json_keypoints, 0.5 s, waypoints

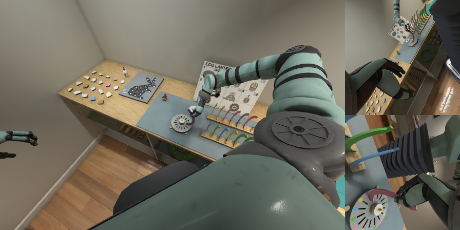R 356 -301 168, 26 30 -92, -78 63 -2, 1, tips 13 31 105, 18 46 105, 3 43 106. L 383 366 335, 0 -2 -100, -34 94 -2, 46, tips 12 -10 104, 18 -69 106, 3 -69 106. Base. Head -25 55. Camera 58 -30 711, 52 -24 -82, -42 -91 0
{"right": {"points": [324.3, -336.7, 277.9, 364.2, -307.5, 168.1, 347.7, -294.1, 167.7], "thumb": [13.1, 30.8, 104.6], "index": [17.9, 45.8, 105.1], "middle": [3.3, 43.4, 105.7]}, "left": {"points": [382.3, 367.9, 454.5, 371.4, 396.9, 334.0, 394.0, 334.9, 335.1], "thumb": [12.4, -10.1, 104.5], "index": [17.8, -68.7, 105.7], "middle": [2.9, -68.8, 105.5]}, "base": [0.0, 0.0, 0.000], "head": [-0.438, 0.959]}

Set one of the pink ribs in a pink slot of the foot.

{"right": {"points": [324.0, -336.6, 270.4, 363.5, -307.1, 160.5, 348.0, -294.5, 160.2], "thumb": [13.6, 33.5, 103.9], "index": [17.7, 43.5, 105.3], "middle": [3.5, 42.2, 104.4]}, "left": {"points": [382.3, 367.5, 454.5, 371.3, 396.6, 333.9, 394.0, 334.3, 335.1], "thumb": [12.6, -9.6, 104.4], "index": [17.7, -68.9, 105.7], "middle": [3.0, -68.9, 105.5]}, "base": [0.0, -0.1, 0.001], "head": [-0.431, 0.958]}
